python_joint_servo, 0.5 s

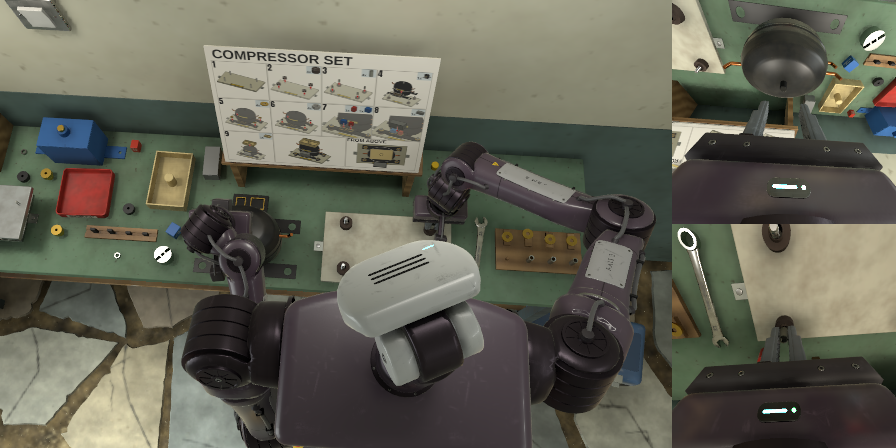R joints 61 31 -94 87 -69 -23 142, 429 -120 50, 0 0 -100, -1 100 0, 11. L joints -22 -8 10 139 43 -93 -55, 359 311 211, 41 0 -91, 0 100 0, 44. Torso joints 900. Base. Camera -20 76 1339, 32 2 -95, 6 -100 0
right.servo_j([1.073, 0.543, -1.644, 1.518, -1.197, -0.406, 2.478])
right.gripper.move(0.011)
left.servo_j([-0.390, -0.135, 0.170, 2.424, 0.750, -1.618, -0.962])
left.gripper.move(0.044)
torso.move(0.900)
base.move(0.000, 0.000, 0.000)

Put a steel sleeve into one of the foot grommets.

right.servo_j([1.065, 0.541, -1.646, 1.516, -1.189, -0.409, 2.475])
right.gripper.move(0.009)
left.servo_j([-0.390, -0.135, 0.170, 2.425, 0.749, -1.618, -0.961])
